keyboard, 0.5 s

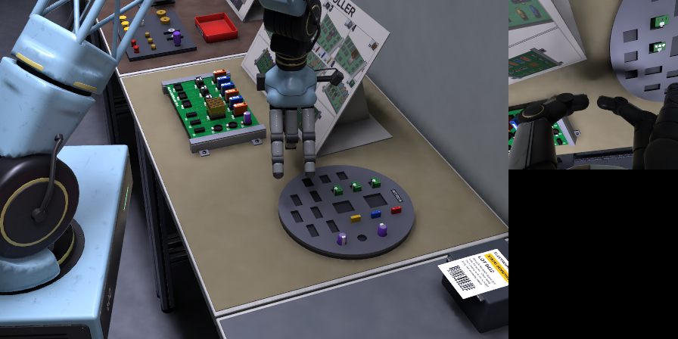R 68 847 1184, 0 100 4, 4 4 -100, 12, tips 0 -19 158, 30 124 158, 0 16 160, -30 124 157. Camera 919, 0 62 79, 100 0 0

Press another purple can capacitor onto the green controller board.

> d69 s94 k2 e24 j1 index 0 1 -1
